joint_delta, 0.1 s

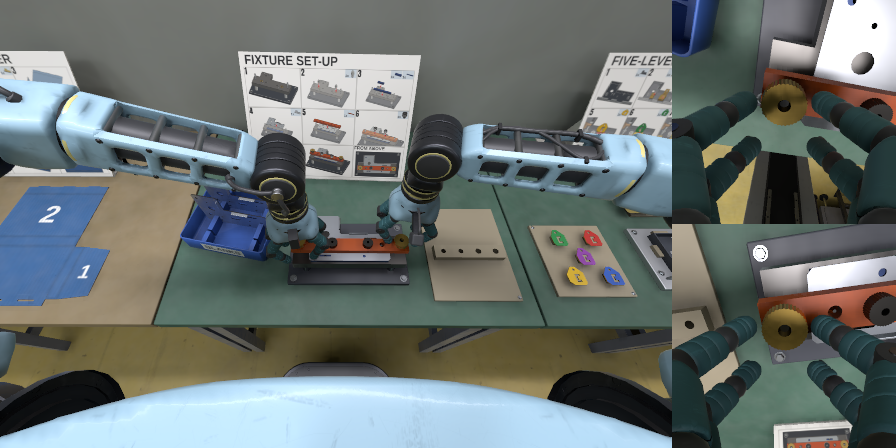R joints 86 46 -97 118 83 -83 -9, 397 -134 105, -1 0 -100, 14 99 0, 35, tips 18 -26 131, 19 26 131, -19 25 131, -19 -25 131. L joints 103 31 -114 120 -89 70 7, 362 72 105, 0 0 -100, 17 -99 0, 35, tips 19 26 131, 19 -26 131, -19 -25 131, -19 25 131. Torso joints 705. Base. Head 0 58. Camera 122 0 582, 53 0 -85, 0 -100 0

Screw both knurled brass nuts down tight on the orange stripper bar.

R512477485496503508167499t500500500i500500500m500500500r500500500 L501476497477509490848499t500501500i500500500m500500500r500500500 T502 B500500500
